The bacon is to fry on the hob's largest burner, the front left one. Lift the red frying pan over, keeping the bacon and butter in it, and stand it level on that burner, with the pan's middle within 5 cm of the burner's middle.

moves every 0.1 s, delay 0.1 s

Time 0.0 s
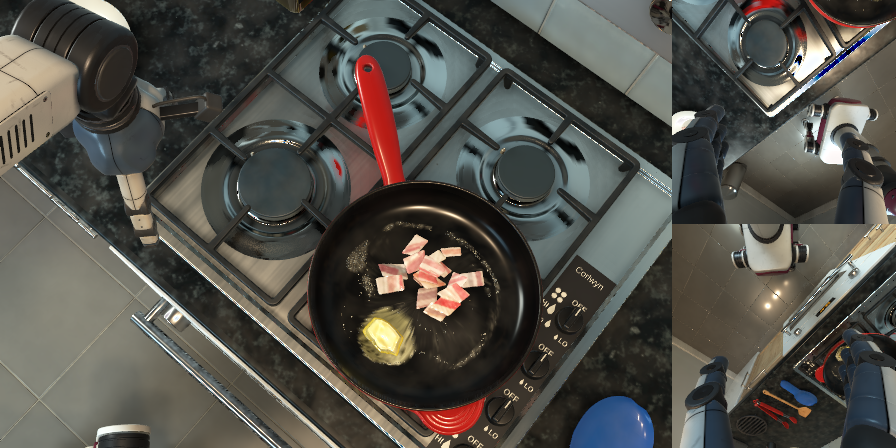C573 R478663226501600500493500600126t500425645i523574647m500574647r477574647e435602161 L450681326500600498510498400126t500576645i523426647m500426647r477426647e415595261

hold
Lr500498499
Lr500490495
Lr500486493
Lr500480489
Lr500484491
L500500500r500487491
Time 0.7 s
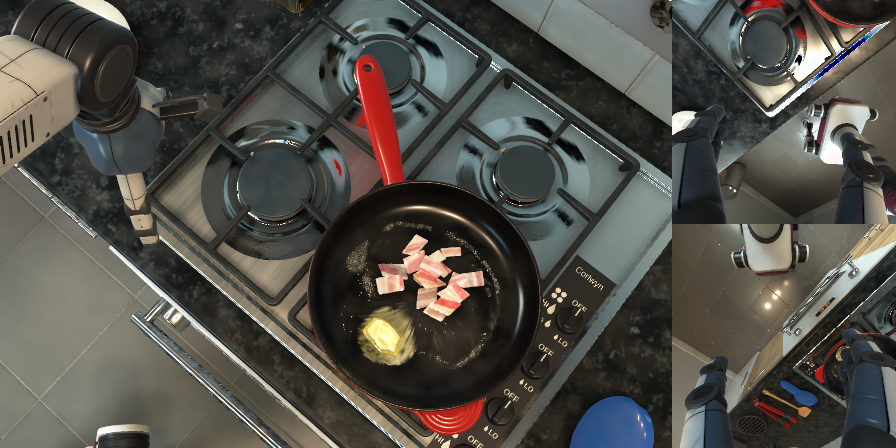C573 R478663226501600500493500600126t500425645i523574647m500574647r477574647e434602161 L450681326500600498510498400126t500576645i523426647m500426647r477410638e415595261

Lr500491492
hold
Lt500499500i500501500m500501500
L507502503500505499500t500491500i500509500m500509500e504502503
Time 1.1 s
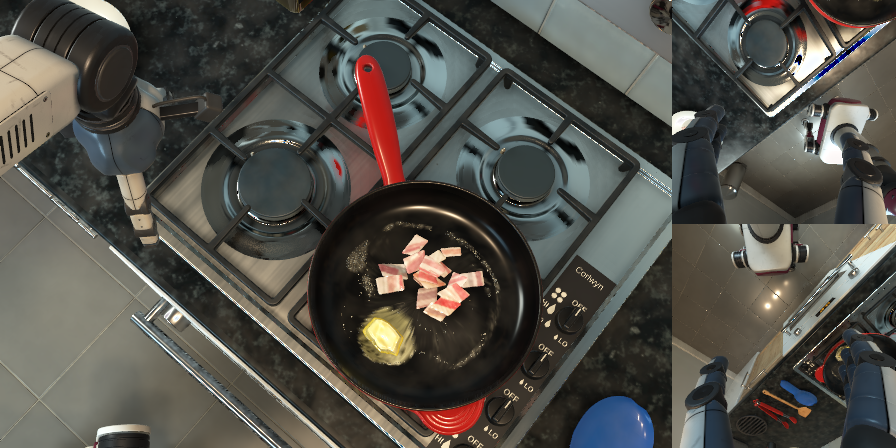C573 R478663226501600500493500600126t500425645i523574647m500574647r477574647e435602161 L450681326500600498510498400126t500576645i523426647m500426647r477400631e415595261

L517506507500512497500t500488500i500512500m500512500e511505509
L527508512500519496500t500489500i500511500m500511500e516507514
L532508516500524494500t500491499i500511499m500511499e516508521
L534509519500526493500t500492500i500511500m500511500
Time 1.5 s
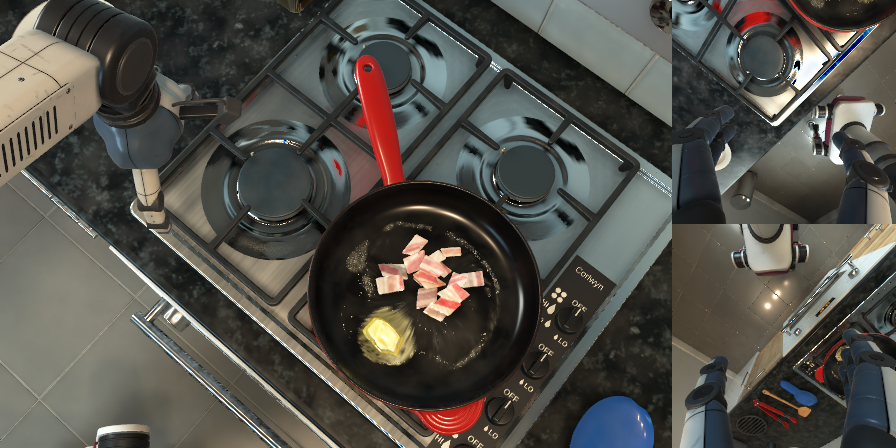C573 R478663226501600500493500600126t500425645i523574647m500574647r477574647e434602161 L457683329503600498493498400110t500565645i523437647m500437647r477398629e419596264

L535510519500527493500t500493500i500511500m500511500
L536511518500528493500t500494500i500512500m500512500
L537511517500528493500t500493500i500512500m500512500
L538511517500527493500t500493499i500512500m500512500
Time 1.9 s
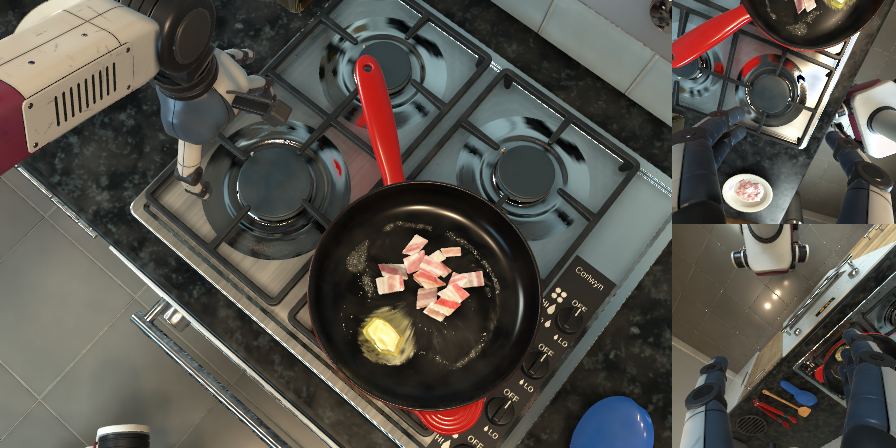C573 R478663226501600500493500600126t500425645i523574647m500574647r477574647e434602161 L473688337510599494455499411090t500558646i523450647m500450647r477398629e422600279

L538511517500527493500t500492499i500505500m500505500
L540513517500527493500t500491500i500505500m500505500
L542516518500527492500t500490500
L545520518500527492500t500490500
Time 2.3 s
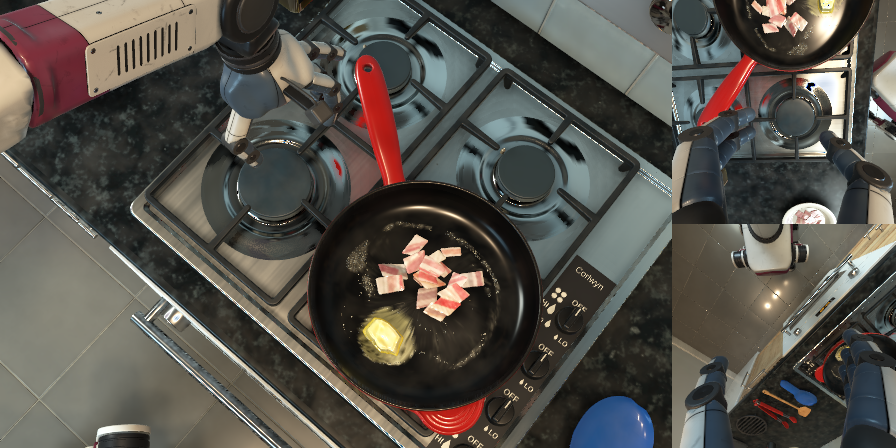C573 R478663226501600500493500600126t500425645i523574647m500574647r477574647e434602161 L492693345516598488421505439071t500549645i523460647m500460647r477398629e429612300

L547522519501527493500t500494500i500506500m500506500r500500501
L543521518501523494500t500498500i500501500m500501500
L534518515500517495500t500496500i500503500m500503500
L520511510500510496500t500498500i500498500m500498500
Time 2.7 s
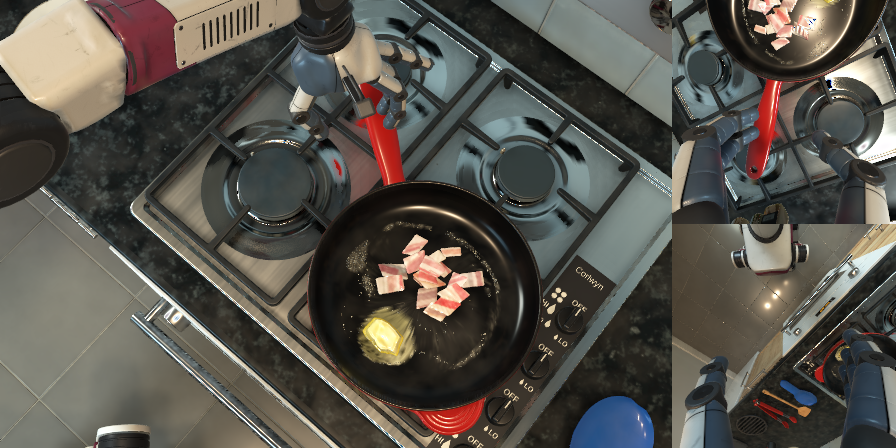C573 R478663226501600500493500600126t500425645i523574647m500574647r477574647e434602161 L509701351518597482406512469060t500542645i523464647m500464647r477397629e437628310

L508504505
L502500501t500499500
hold
hold
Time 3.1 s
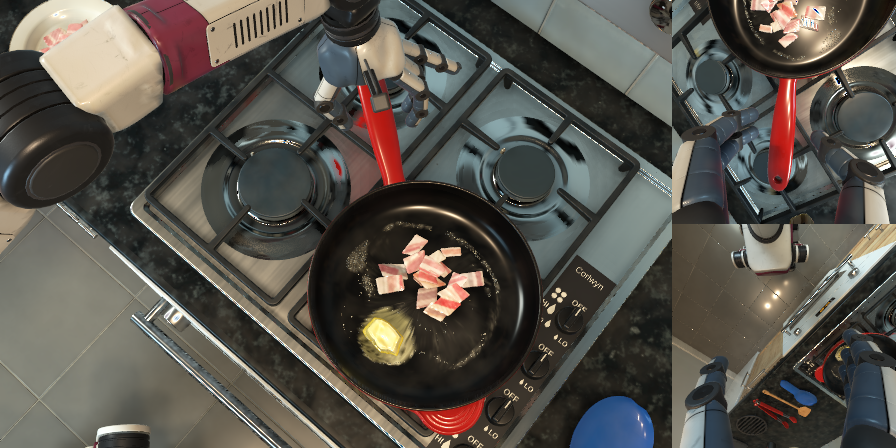C573 R478663226501600500493500600126t500425645i523574647m500574647r477574647e434602161 L515704354520596480404515477060t500540645i523462647m500462647r477398630e440637313

L502507500
L503517499r500500499
L505527497
L507531496r500499499
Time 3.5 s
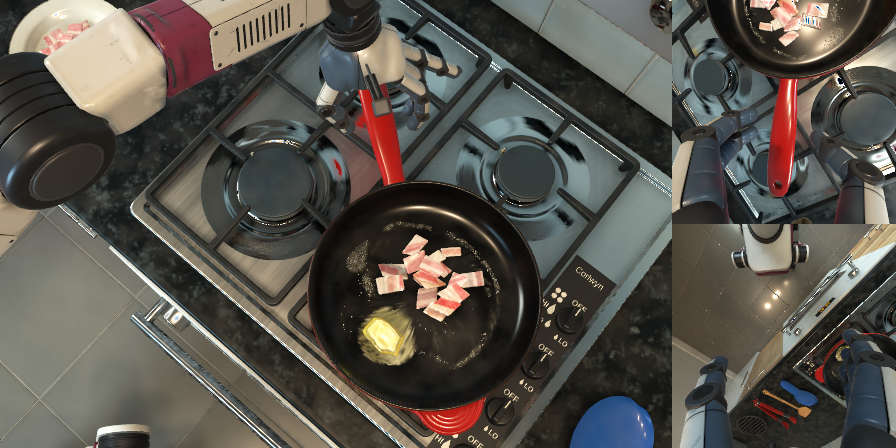C573 R478663226501600500493500600126t500425645i523574647m500574647r477574647e435602161 L515707353520596481404515477060t500540645i523462647m500462647r477398630e441638314

L501527494499498500500r500496496
L488520491497496501500r500496496
L478511489495493503500
L474505488493490504500r500498498
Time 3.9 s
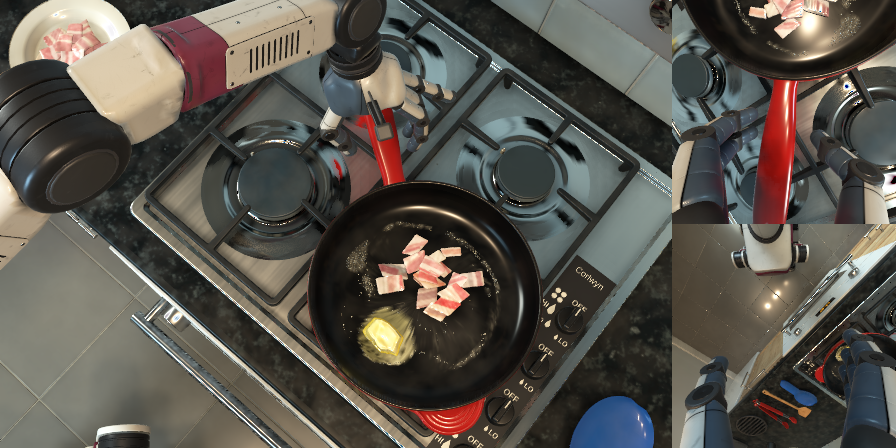C573 R478663226501600500493500600126t500425645i523574647m500574647r477574647e434602161 L515719351519596479404514474060t500540645i523462647m500462647r477400631e442640314

L475503487490489505500
L477502485489489505500i500504500
L481502486490491504500i500505500m500502500
L486502490492494503500i500507500
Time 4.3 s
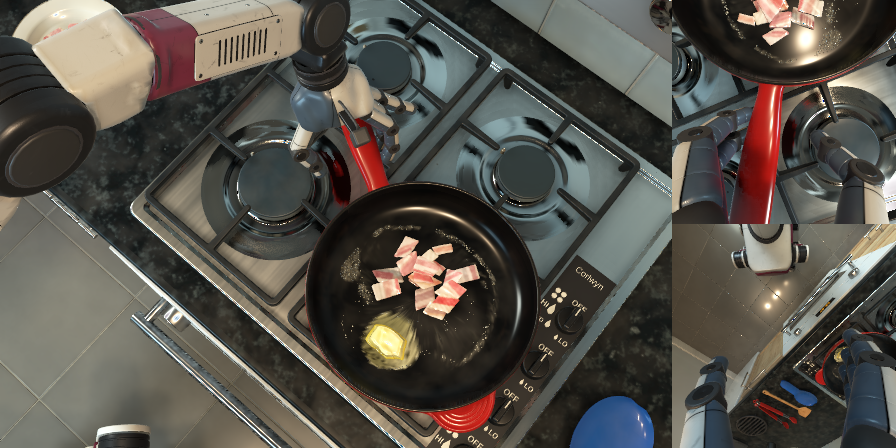C573 R478663226501600500493500600126t500425645i523574647m500574647r477574647e435602161 L504721345518593469410502456061t500540645i523457647m500461647r477401632e436633316

L493503495494497501500i500508500
L500505499495499500500i500509499
L504508501495500498500i500509499
L507510503494501497500i500509499
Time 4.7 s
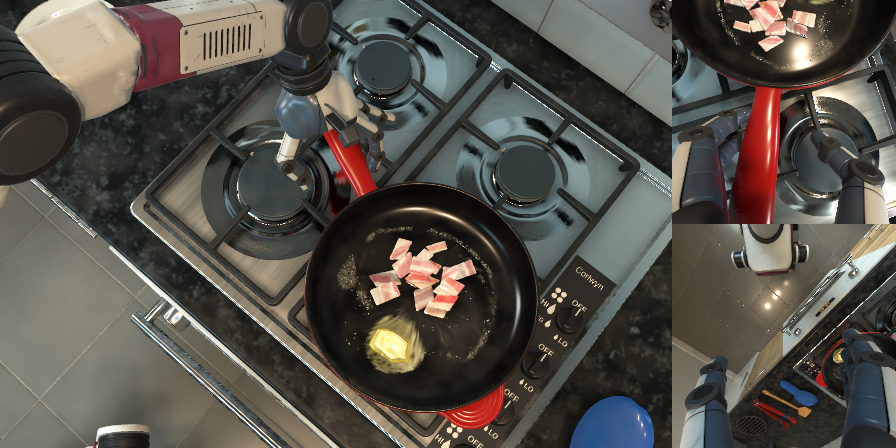C573 R478663226501600500493500600126t500425645i523574647m500574647r477574647e435602161 L501722343518591462412498452060t500540645i523459647m500462647r477401632e435634317

L507509503494501497500
L506508502495500497500i500499500
L504505501i500496501
Li500495501
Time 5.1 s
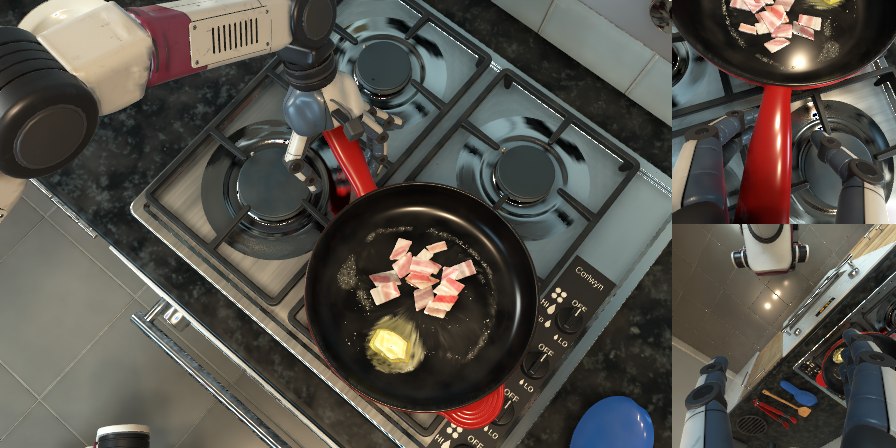C573 R478663226501600500493500600126t500425645i523574647m500574647r477574647e434602161 L504726344521587455412497453060t500540645i523467646m500462647r477401632e435641322

hold
hold
L503501501500502500500
L505500502500503500500
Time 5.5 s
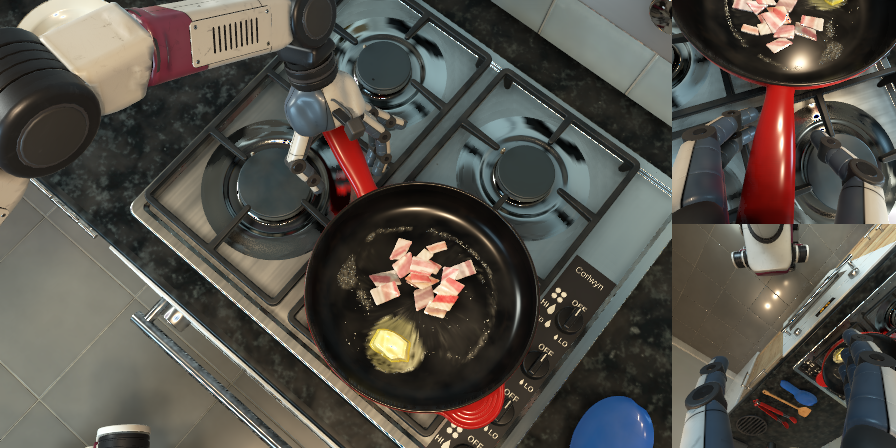C573 R478663226501600500493500600126t500425645i523574647m500574647r477574647e434602161 L505726344522586454412497453060t500540645i523462647m500462647r477401632e435642322

L504500501
L502500500
hold
hold
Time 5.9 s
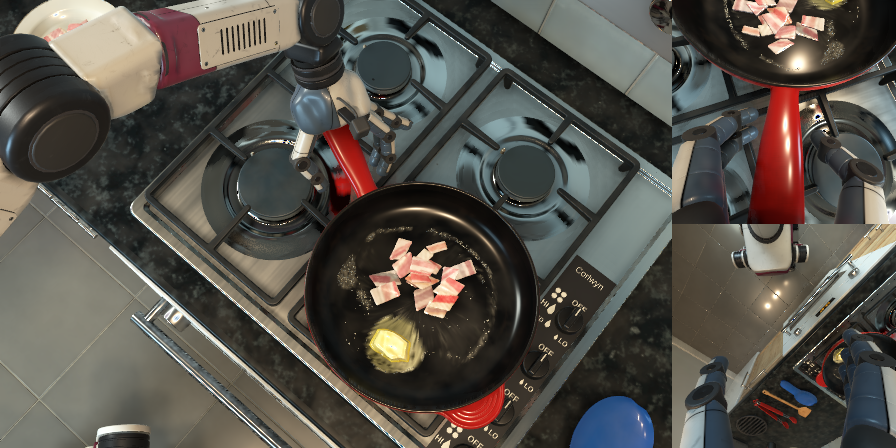C573 R478663226501600500493500600126t500425645i523574647m500574647r477574647e434602161 L506727345521586454411497455060t500540645i523462647m500462647r477401632e437644322

Lt500490500i500508500m500508500r500496496
Lt500485502i500508502m500508502
Lt500475495i500515497m500515497
Lt500471490i500515497m500515497
Lt500472487i500515496m500515496
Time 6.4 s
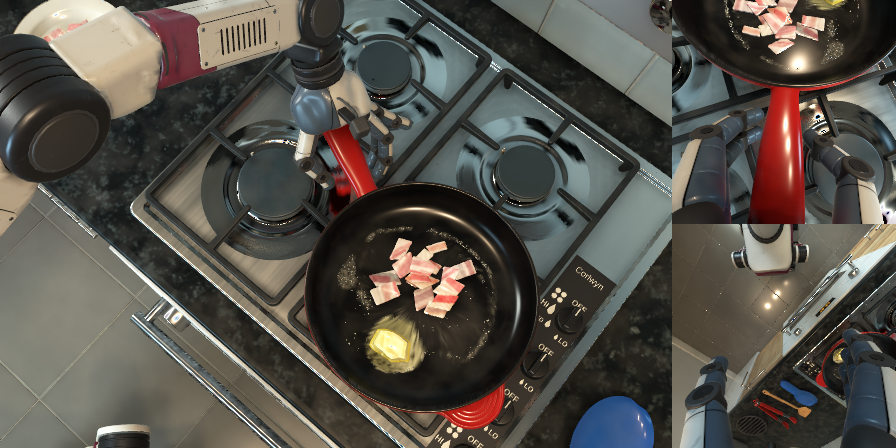C573 R478663226501600500493500600126t500425645i523574647m500574647r477574647e435602161 L506727345521586454411497455040t500528646i523470648m500470648r477400632e437644322

Lt500474484i500515495m500515495
Lt500477484i500514495m500514495
Lt500481485i500514494m500514494
Lt500484487i500513493m500514493
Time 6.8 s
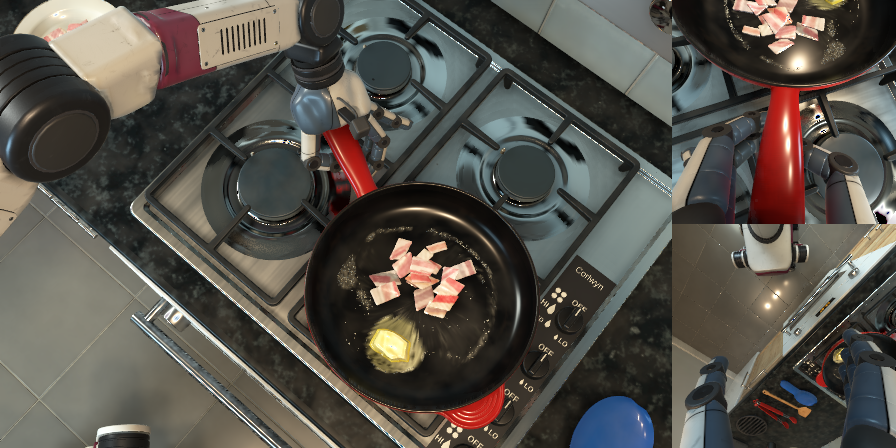C573 R478663226501600500493500600126t500425645i523574647m500574647r477574647e435602161 L506727345521586454411497455000t500496630i523490641m500487642r477400632e437644322

Lt500484487i500513493m500514494
Lt500485488i500513493m500514494
Li500512492
L500496500499501499500i500512492m500514494
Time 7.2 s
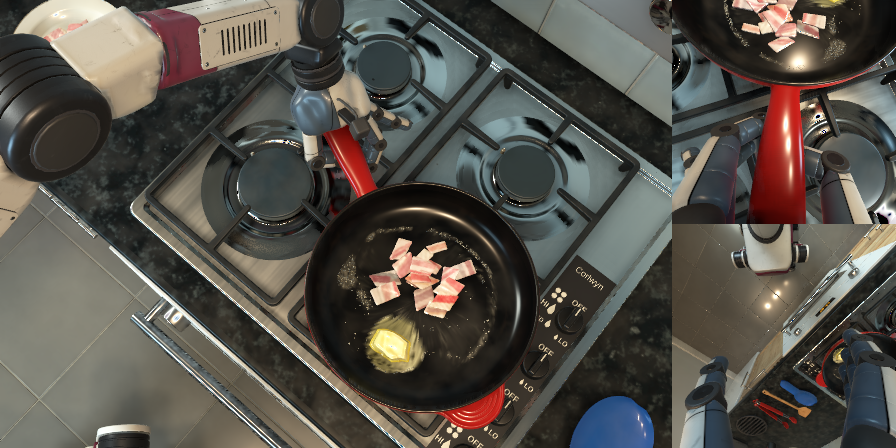C573 R478663226501600500493500600126t500425645i523574647m500574647r477574647e434602161 L506727345521586454411497455000t500489625i523498637m500486642r477400632e437645322

L499495499497501498500i500512491
L498494499495500498500
L497492500494499497500
L496489500493498496500
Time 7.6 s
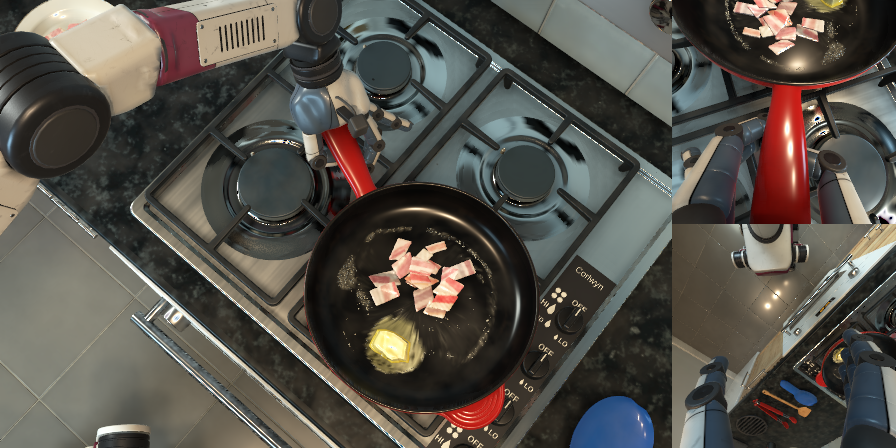C573 R478663226501600500493500600126t500425645i523574647m500574647r477574647e434602161 L506727344522584451411497455000t500486624i523502635m500486643r477400632e436646323

L495485499493498496500r500499499
L494481497493497495500
L495477495
L495476494491498495500
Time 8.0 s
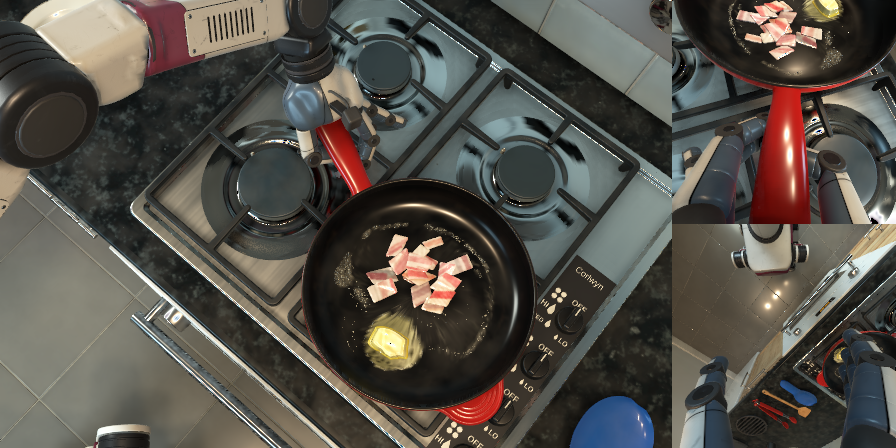C573 R478663227501600500493500600126t500425645i523574647m500574647r477574647e434602161 L504725345525583450412497452000t500486624i523501637m500486643r477402633e433642324

L495475496490498495500r500498498
L494480498486499492500
L496486498
L497492498487500493500
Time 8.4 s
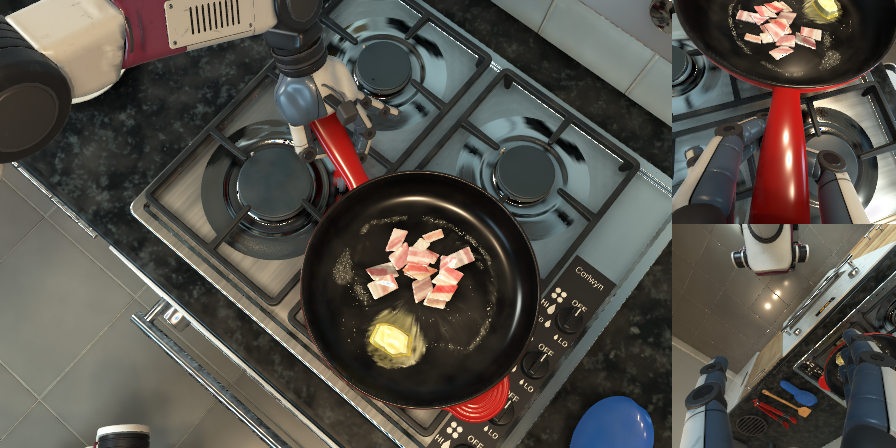C573 R478663227501600500493500600126t500425645i523574647m500574647r477574647e434602161 L502718344527583451414498450000t500486623i523500637m500485643r477403634e429636323

hold
hold
L499493498486500492500
L498493498484500491500
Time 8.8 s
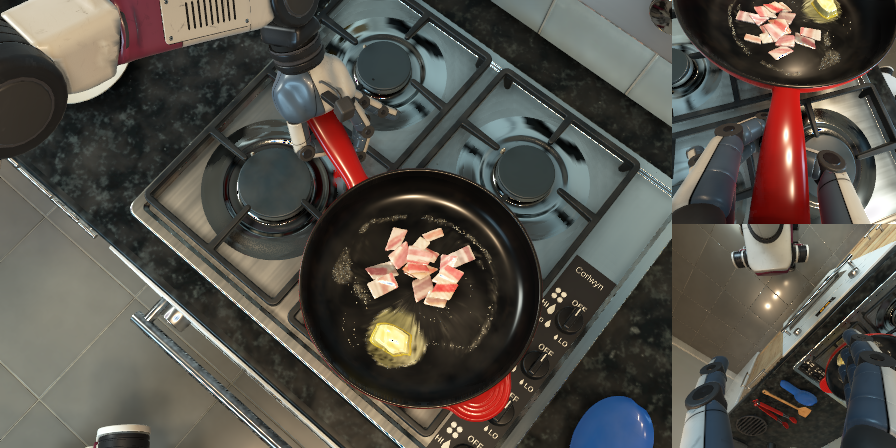C573 R478663227501600500493500600126t500425645i523574647m500574647r477574647e434602161 L502717344526583451414498450000t500486623i523500637m500486643r477404635e430636323

L494494500484499491500
L487495503
L478495509487498493500
L470493515486497493500
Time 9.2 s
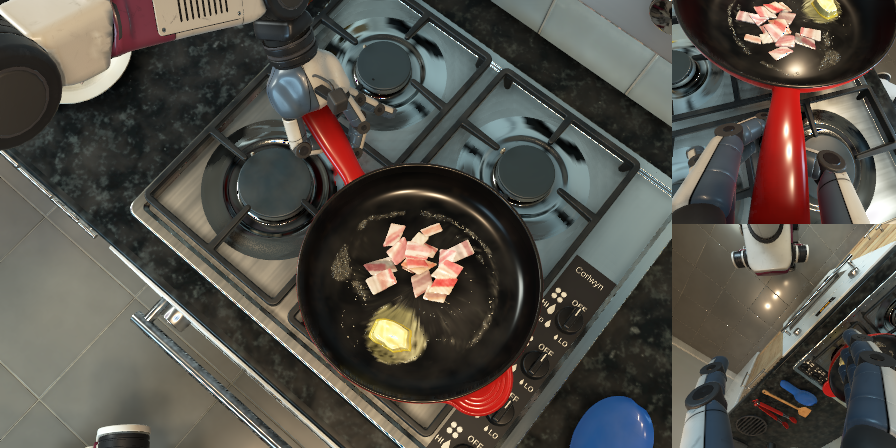C573 R478663227501600500493500600126t500425645i523574647m500574647r477574647e434602161 L499718346529580447414497448000t500486623i523500637m500486643r477404635e425636327

Re500501500 L464493519485496493500e475498515
Re501500501 L460494521486496493500e473498514
L459496522487496493500e464503521
Re500501500 L456498525486496493500e458507525
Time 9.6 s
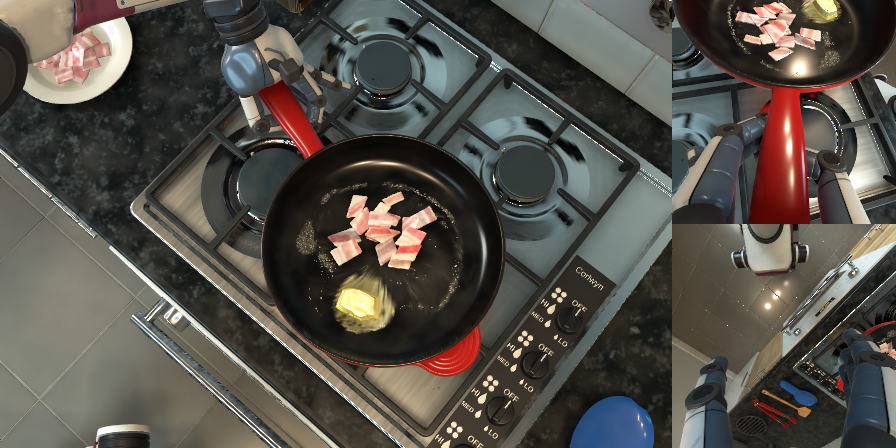C573 R478663226500600500493500600126t500425645i523574647m500574647r477574647e434601161 L484718355534578447418497443000t500486623i523500637m500486643r477404635e417633331

L453497527487495493500e457511522
Re500506500 L452500525487495494500e459511520
L456496522488496493500e469506512
Re500506500 L454497520488496493500e480506508
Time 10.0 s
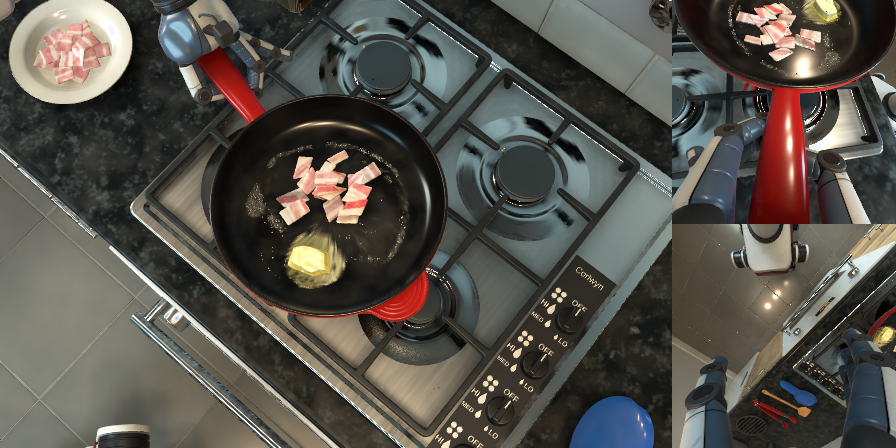C573 R478663227501600500493500600126t500425645i523574647m500574647r477574647e434601161 L467719366537577448422495437000t500486623i523499638m500486643r477404635e408633335

L459497520490496492500e486506505
Re501507500 L465505517489497492500e490514508
L479508513489498492500e490516509
Re500507500 L487513506e488520511
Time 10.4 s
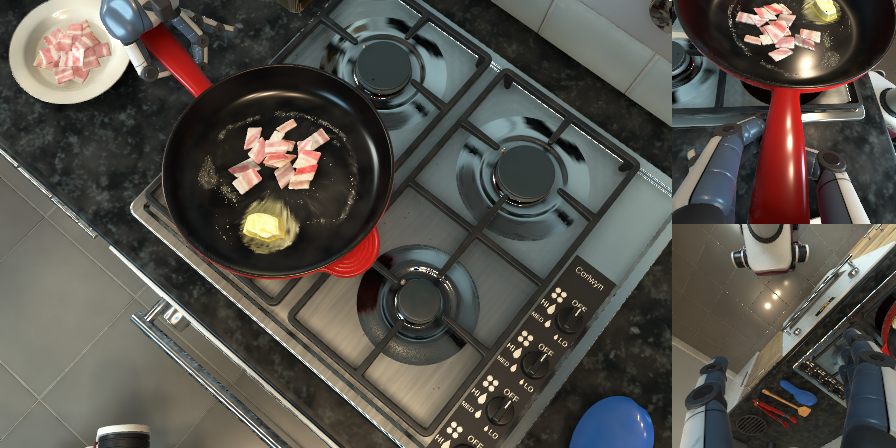C573 R478663227501600500493500600126t500425645i523574647m500574647r477574647e434600161 L450721375540577450427495432000t500485623i523499638m500486643r477404635e407633336

L497508502491500492500e485512508
Re501508500 L498506498491500492500e486509506
L502498498493501493500e489500502
Re500507500 L499498497494501495500r500499499e493498498
